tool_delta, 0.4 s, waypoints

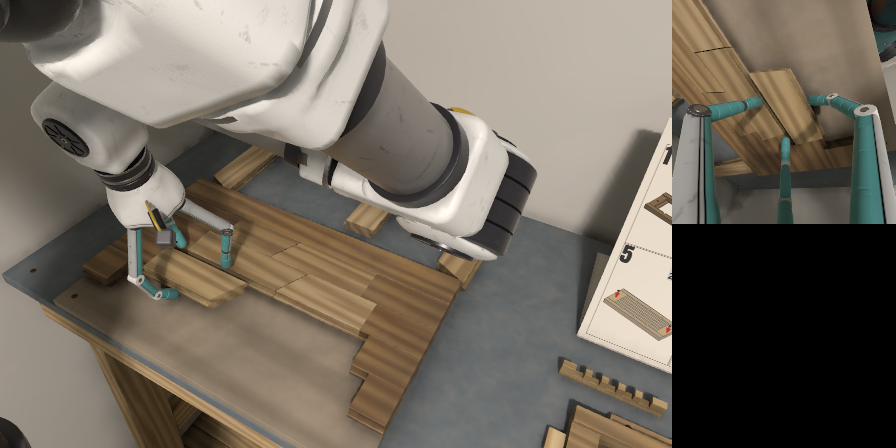R -187 523 518, 15 96 25, -99 15 2, 79, tips 0 -44 199, 41 24 199, -39 26 199. Base. Camera 563, 2 65 76, 100 -3 0

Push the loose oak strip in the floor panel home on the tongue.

R486493505500500500488t500500500i496498501m500500500
